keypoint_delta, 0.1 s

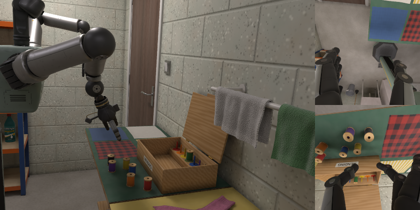R -158 382 1160, 41 90 15, -33 0 94, 44, tips 0 -31 145, 23 102 129, 0 30 146, -23 103 129. L -427 185 1710, 0 100 0, 33 0 -94, 126, tips 0 76 145, 23 -74 147, 0 -74 147, -23 -74 147. Base. Camera 527, 1 20 98, 100 -6 0

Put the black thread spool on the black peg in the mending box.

R488506502500500500500500500t500500500i500500500m500500500r500500500 L500500500500500499500500499 B500500500
